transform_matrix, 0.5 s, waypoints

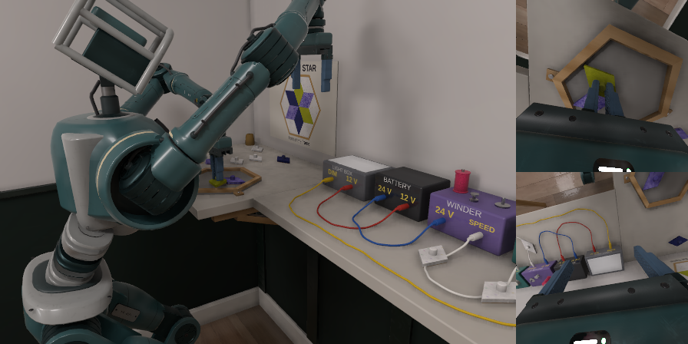R 488 -110 298, 0 0 -100, 0 100 0, 110. L 317 112 35, 0 0 -100, -12 99 0, 12. Base. Camera -94 -894 373, 46 84 -29, 87 -49 -3
right matrix: -1.000 0.000 0.000 0.488 0.000 1.000 0.000 -0.110 0.000 0.000 -1.000 0.298; gripper: 0.110
left matrix: -0.993 -0.121 -0.002 0.317 -0.121 0.993 -0.005 0.112 0.002 -0.004 -1.000 0.035; gripper: 0.012
base: 0.000 0.000 0.000

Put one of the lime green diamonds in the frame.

left matrix: -0.992 -0.124 -0.001 0.317 -0.124 0.992 -0.005 0.112 0.002 -0.005 -1.000 0.030; gripper: 0.009
